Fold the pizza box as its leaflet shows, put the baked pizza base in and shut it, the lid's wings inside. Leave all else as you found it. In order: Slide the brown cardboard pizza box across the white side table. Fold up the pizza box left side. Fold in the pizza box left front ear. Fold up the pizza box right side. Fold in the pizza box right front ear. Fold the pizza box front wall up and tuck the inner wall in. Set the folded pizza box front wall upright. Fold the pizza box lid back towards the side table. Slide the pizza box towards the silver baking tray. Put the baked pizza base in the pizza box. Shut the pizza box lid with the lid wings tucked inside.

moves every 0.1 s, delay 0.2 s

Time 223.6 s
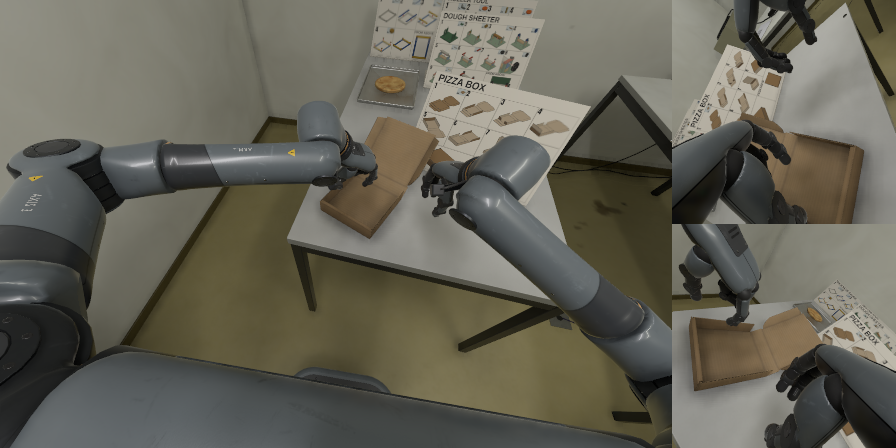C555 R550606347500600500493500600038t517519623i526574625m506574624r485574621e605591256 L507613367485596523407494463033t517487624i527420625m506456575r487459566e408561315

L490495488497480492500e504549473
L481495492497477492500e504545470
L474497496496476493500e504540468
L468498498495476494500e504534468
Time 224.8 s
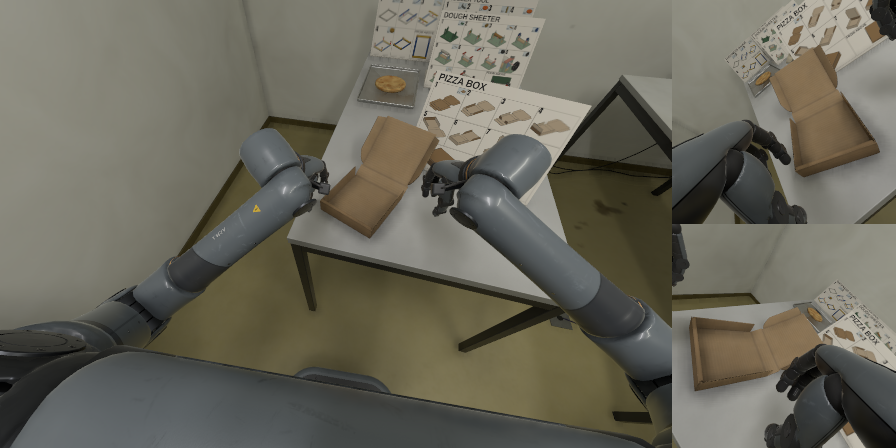C555 R550606347499600500493500600038t517519623i526574625m506574624r485574621e605590256 L482612356500600502469502405033t517487624i527420625m506456575r487459566e412605282

hold
hold
hold
B500500501
B501500506
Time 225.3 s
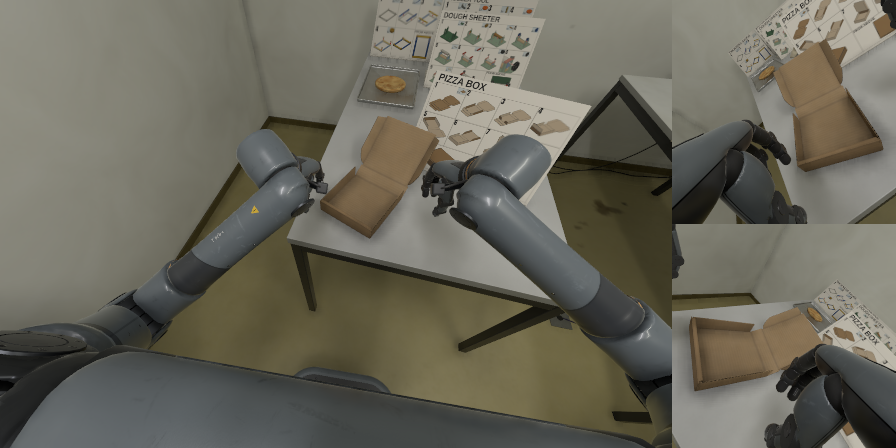C555 R550606347500600500493500600038t517519623i526574625m506574624r485574621e605590256 L480612355500600501471501404033t517487624i527420625m506456575r487459566e412606281

B502500515
B504500526
B505500536
R499500501 L498500501 B507500544
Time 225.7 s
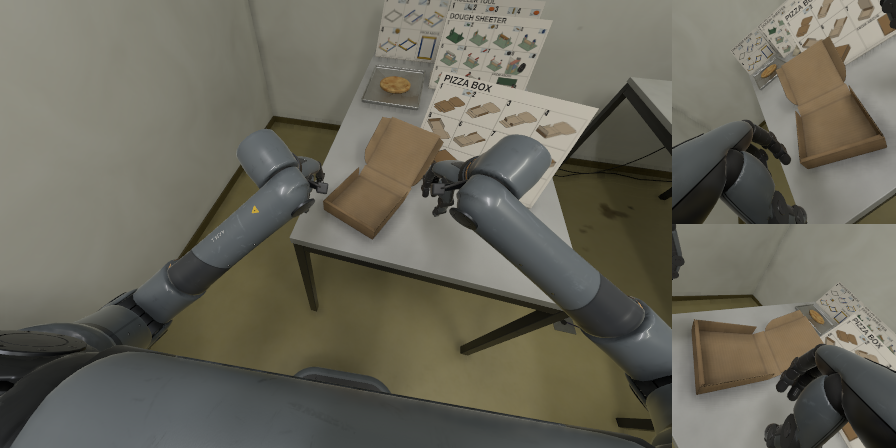C555 R550606347499600500493500600038t517519623i526574625m506574624r485574621e605591255 L480612355500600501471501404033t517487624i527420625m506456575r487459566e412606282

B508500551
R499500500 B509500558
R499500500 L500500499500499500500 B510501565
B511501571
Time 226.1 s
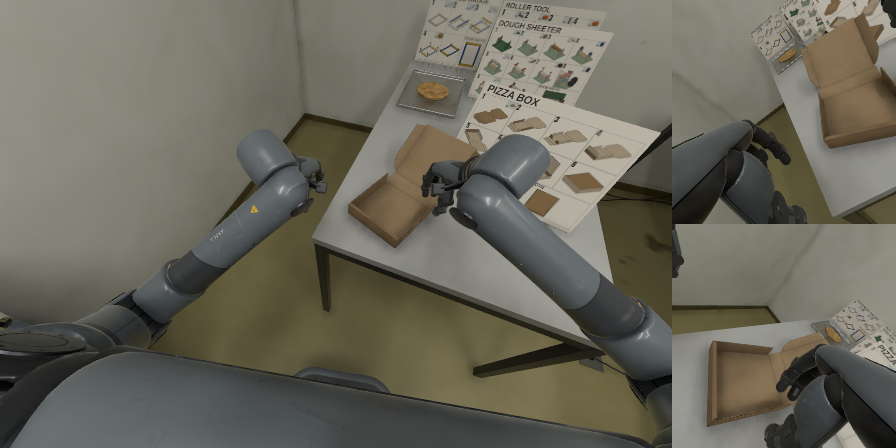C555 R550606347499600500493500600038t517519623i526574625m506574624r485574621e606590253 L480612355500600501471501404033t517487624i527420625m506456575r487459566e413605282

L499500500 B511501575
B512501578
R499500500 B512501581
B512501581
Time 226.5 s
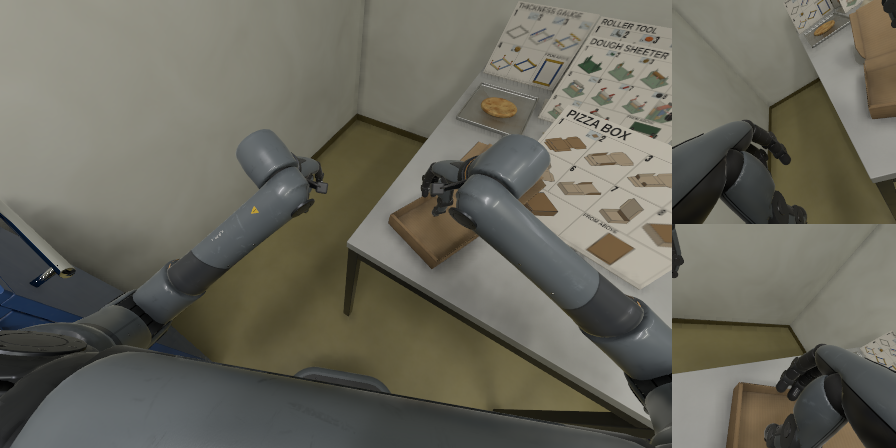C555 R550606347499600500493500600038t517519623i526574625m506574624r485574621e606591252 L480612355500600501472501404033t517487624i527420625m506456575r487459566e414606283

B513501582
B513501581
B512501578
B511501575
